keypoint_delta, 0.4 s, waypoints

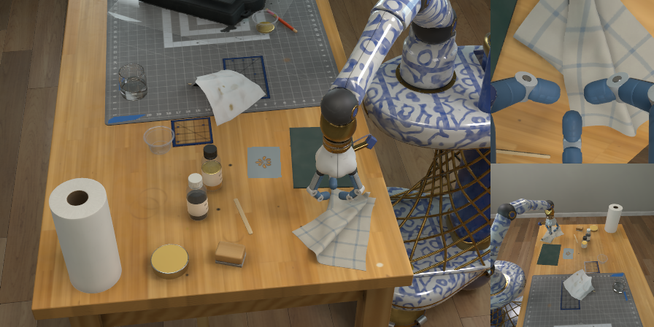R 163 1290 1251, 1 100 0, 0 0 -100, 24, tips 0 -20 133, 17 10 133, -17 10 132. Camera 1353, -2 69 72, 100 3 0

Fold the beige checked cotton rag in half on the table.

R437510459523501494471500501t500500500i500500500m500500500
